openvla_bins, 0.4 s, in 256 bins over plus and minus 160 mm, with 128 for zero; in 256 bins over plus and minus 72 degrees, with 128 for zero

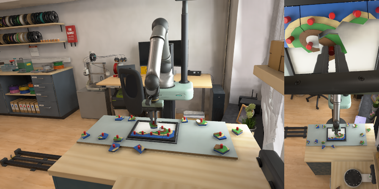R 65 148 1015, 6 95 32, -97 -1 23, 10. Base. Camera 544, -6 -95 -31

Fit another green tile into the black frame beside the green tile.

131 130 128 128 130 129 1 128 128 128
